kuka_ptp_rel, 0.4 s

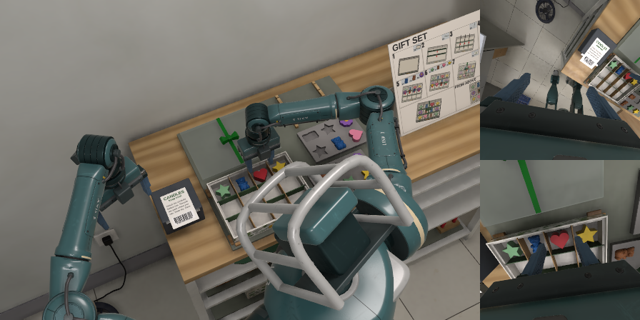R joints 89 52 -95 101 -92 85 69, 470 -248 940, 1 0 -100, -34 -94 0, 56. L joints 116 32 -89 83 -69 107 -126, 477 158 1189, 0 0 -100, 0 -100 0, 110. Torso joints 404. Base. Camera -156 323 2147, 46 -36 -81, -69 -72 -7

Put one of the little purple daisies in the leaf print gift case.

R: PTP_REL {A1 0.32, A2 12.96, A3 -0.36, A4 0.22, A5 0.25, A6 -0.28, A7 -12.76}
R: GRIP(56.2)
L: PTP_REL {A1 0.10, A2 -0.09, A3 0.04, A4 -0.16, A5 0.06, A6 0.13, A7 -0.03}
SET_torso({t1 -1.1})
